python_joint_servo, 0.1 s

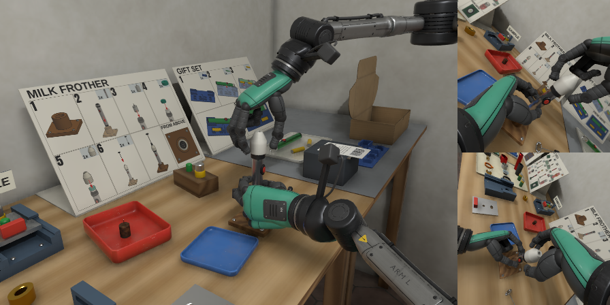R joints 97 31 -92 97 78 -53 20, 527 29 170, 0 -1 -100, 64 77 -1, 41, tips 15 19 124, 24 74 126, 6 74 125, -10 40 65, -21 39 60. L joints 2 18 -30 111 -42 -26 139, 528 37 89, 63 -76 -17, -77 -64 0, 17, tips 14 -29 124, 24 -60 126, 6 -61 125, -10 -43 56, -22 -41 51. Torso joints 242. Base. Camera 196 570 383, 56 -75 -34, -81 -59 -2
right.servo_j([1.700, 0.540, -1.614, 1.693, 1.355, -0.922, 0.346])
right.gripper.move(0.041)
right.move_thumb(0.015, 0.019, 0.124)
right.move_index(0.024, 0.074, 0.126)
right.move_middle(0.006, 0.074, 0.125)
right.move_ring(-0.010, 0.040, 0.065)
right.move_little(-0.021, 0.039, 0.060)
left.servo_j([0.036, 0.313, -0.521, 1.938, -0.729, -0.454, 2.422])
left.gripper.move(0.017)
left.move_thumb(0.014, -0.029, 0.124)
left.move_index(0.024, -0.060, 0.126)
left.move_middle(0.006, -0.061, 0.125)
left.move_ring(-0.010, -0.043, 0.056)
left.move_little(-0.022, -0.041, 0.051)
torso.move(0.242)
base.move(0.000, 0.000, 0.000)

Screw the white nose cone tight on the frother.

right.servo_j([1.618, 0.505, -1.509, 1.517, 1.709, -0.974, -0.351])
right.gripper.move(0.040)
right.move_ring(-0.010, 0.040, 0.066)
left.servo_j([0.036, 0.313, -0.520, 1.938, -0.731, -0.453, 2.423])
left.gripper.move(0.001)
left.move_thumb(0.016, -0.048, 0.118)
left.move_index(0.022, -0.049, 0.122)
left.move_middle(0.006, -0.055, 0.123)
left.move_ring(-0.011, -0.043, 0.056)
left.move_little(-0.021, -0.041, 0.051)
